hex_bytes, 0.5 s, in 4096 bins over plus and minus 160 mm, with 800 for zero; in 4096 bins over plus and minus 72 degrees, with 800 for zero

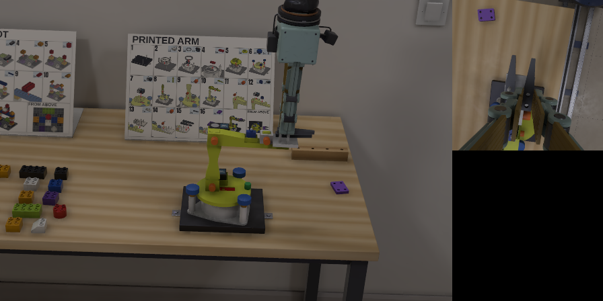R 163 748 1509, -2 100 0, 0 0 -100, 15. Base. Camera 1813, 2 48 88, 100 -4 0

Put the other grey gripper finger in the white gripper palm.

80180B8C7800800800FF5800800800
